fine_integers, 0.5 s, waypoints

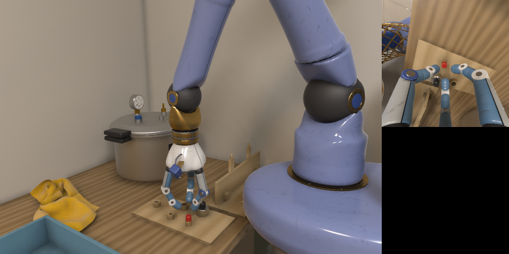R 358 69 69, 1 -1 -100, 92 -38 1, 27, tips 0 -21 147, 19 11 146, -18 11 146. Base. Camera 127 661 413, 33 -91 -25, -94 -34 -3
35794,6925,6869,26041,17418,34,2693,0,-2144,14681,1879,1086,14643,-1845,1054,14634,0,0,0

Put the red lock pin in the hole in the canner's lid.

35596,6985,5076,26113,17468,25,2739,0,-2217,14667,1908,1094,14653,-1876,1068,14646,-3,-4,0
